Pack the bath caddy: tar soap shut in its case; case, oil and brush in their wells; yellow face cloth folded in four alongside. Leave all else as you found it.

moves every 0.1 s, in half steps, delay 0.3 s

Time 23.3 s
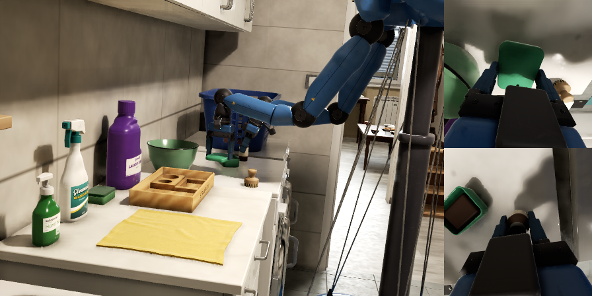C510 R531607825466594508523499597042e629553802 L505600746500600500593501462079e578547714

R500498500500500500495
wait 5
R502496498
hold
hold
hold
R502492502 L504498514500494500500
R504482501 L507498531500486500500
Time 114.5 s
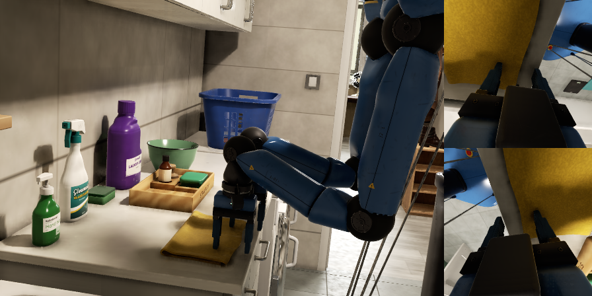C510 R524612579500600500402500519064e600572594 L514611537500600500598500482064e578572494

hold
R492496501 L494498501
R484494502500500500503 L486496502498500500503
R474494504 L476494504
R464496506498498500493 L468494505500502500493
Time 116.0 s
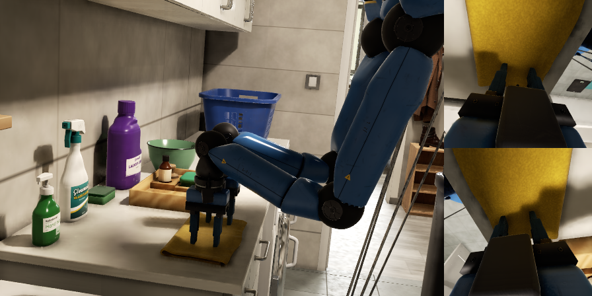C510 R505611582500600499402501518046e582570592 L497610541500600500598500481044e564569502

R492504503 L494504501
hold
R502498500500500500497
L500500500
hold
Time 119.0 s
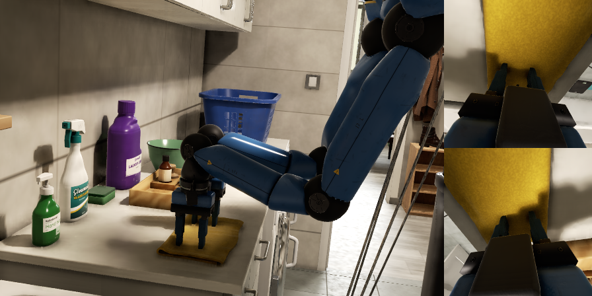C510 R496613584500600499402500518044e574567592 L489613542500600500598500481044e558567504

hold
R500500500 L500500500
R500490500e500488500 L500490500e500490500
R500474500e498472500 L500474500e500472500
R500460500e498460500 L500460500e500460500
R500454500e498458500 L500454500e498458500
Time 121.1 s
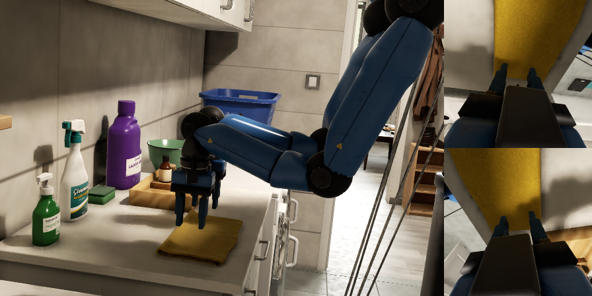C510 R496601583500600499402500518044e574555593 L489600542500600500598500481044e558554505

R496500476 L496498476 B500489500
R496500474 L494498475 B500487500
R494500475 L496500474 B500486500
R494498473500500500500 L496500472 B501486500
R496498472 L496500472 B501486500
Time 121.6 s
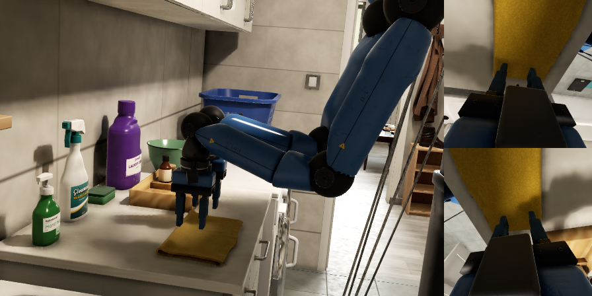C510 R496601583500600499402500518044e574554596 L489600542500600500598500481044e560555508

R495500468 L495500468 B500485500
R495500466 L495500468 B500484500
R495498468 L495498468 B500484500
R495498470 L495498468 B500484500
R495500470 L495500468 B500484500
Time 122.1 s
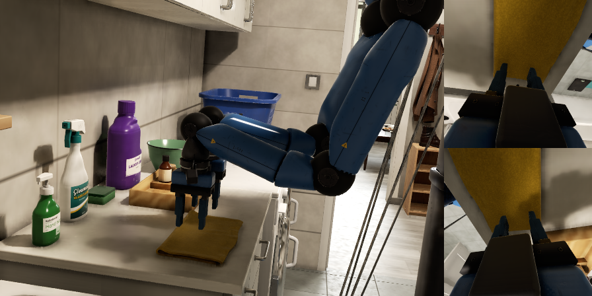C510 R496601583500600499402500518044e573553601 L489601542500600500598500481044e562556513

R495500468 L495500470 B500484500
R493498469 L493500471 B500485500
R495498470 L496498472 B500486500
R496500474 L496498472 B501487500
R496500474 L496500474 B501487500
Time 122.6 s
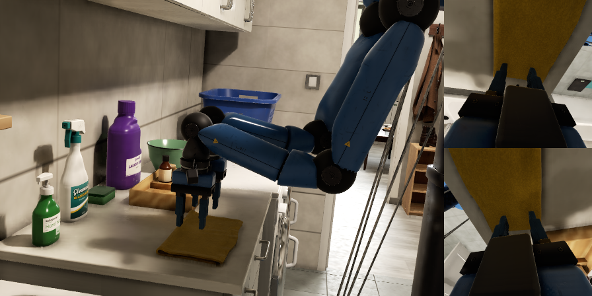C510 R496601583500600499402500518044e572551607 L489600542500600500598500481044e564556520

R496500476 L496500476 B500488500
R497500480 L497500480 B500490500
R497498482 L497500482 B500491500
R498498484 L498500484 B500492500
R498498488 L498500488 B500494500
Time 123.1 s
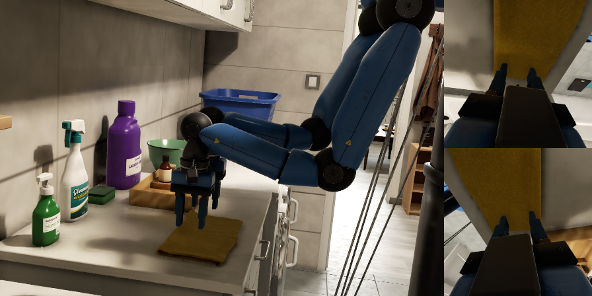C510 R496601583500600499402500518044e570550611 L489600542500600500598500481044e565556525

R498500490 L498498490 B500496500
L499500492 B500497500
R499500496
hold
hold
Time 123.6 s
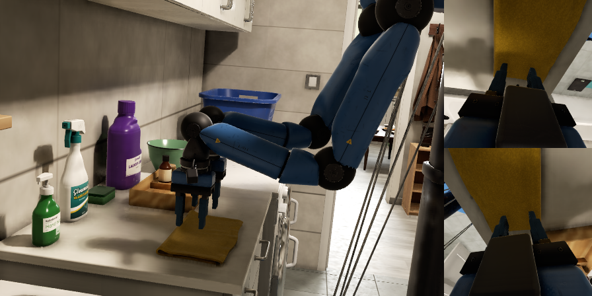C510 R496601583500600499402500518044e570549613 L489600542500600500598500481044e566556528

hold
R498500500500496500504 L502500502502494500504
R496500501502490500500 L507502503504488499500
R490502500502482500500 L512504502506482499500
R484502499500474500500 L518504501506474499500
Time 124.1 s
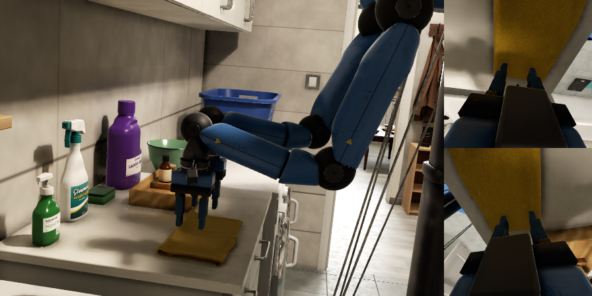C510 R496601583500600499402500518044e569549613 L489601542500600500598500482044e566556528

R479502497500472500500 L523504503506470501500
R479502495500470500500 L523504506508470501500
R479502495500468500500 L521502507508470501500
R479502495498468502500 L522502509508468501500
R481504493498470502500 L522504509508468501500
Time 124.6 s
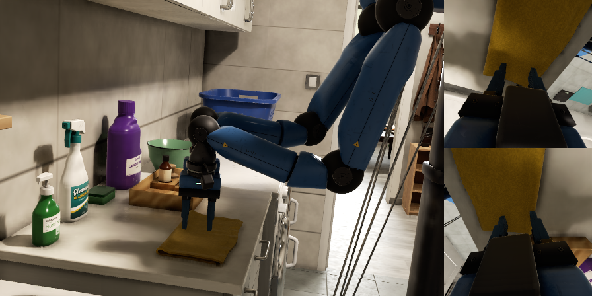C510 R492602583500600500400500496048e566546612 L493602543499600506600500504048e570557527

R482504491500470500500 L522504511508470501500
R484502490500468500500 L520504511509470503500
R484502488500468500500 L518506511509468503500
R486504486500468500500 L518506513507468503500
R488504486500470500500 L516504514507470503500
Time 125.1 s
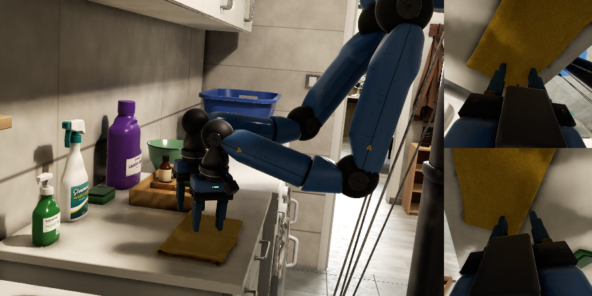C510 R486603581500600500406500466048e561543610 L499603546495599513594500534048e578559526

R490504485500470500500 L512504514507470503500
R492504485500468502500 L513504516505468503500
R493506483500468502500 L511506519503468504500
R493506481500470500500 L509506519503470504500
R493506483500470500500 L507506519505470503500
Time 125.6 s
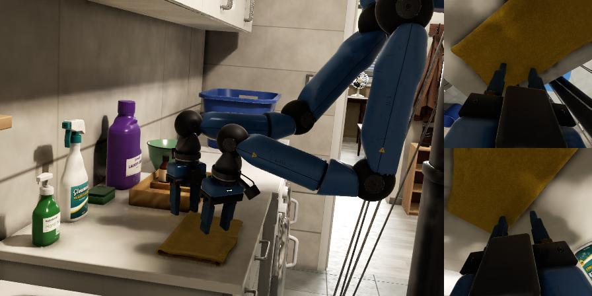C510 R482604577501600500421500439048e556538607 L503604549487598516579500561048e587560524

R495508483500468500500 L507508519505468503500
R497506482500468500500 L507508519503468504500
R499506484498468500500 L505506519503468504500
R501508484498468500500 L503508520503470504500
R501508484500470500500 L501508518503470504500
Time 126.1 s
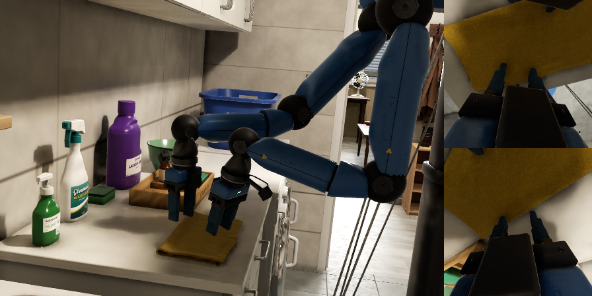C510 R481606572500600500443500418048e553535604 L505606555479597514557500582048e593560523

R502506486500472500500 L501508516503470504500
R504506487500474500500 L500506514501474504500
R502504489500480500500 L498504511500480502500
R501502494500486500500 L499502506500486502500
R502500498500492500500 L500500502500492502500
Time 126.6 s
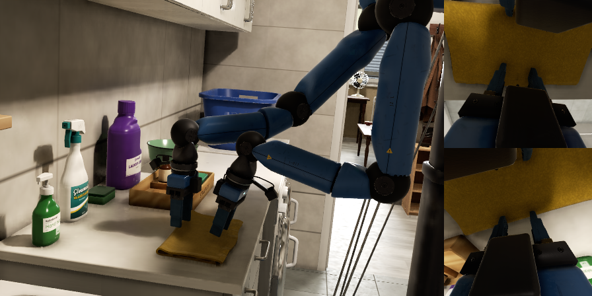C510 R481608567501600500469500405048e551532601 L506609560473596508530500595048e594560522

hold
L500500500
hold
R500502500
R500508500 L500506500
R498516500 L500512500
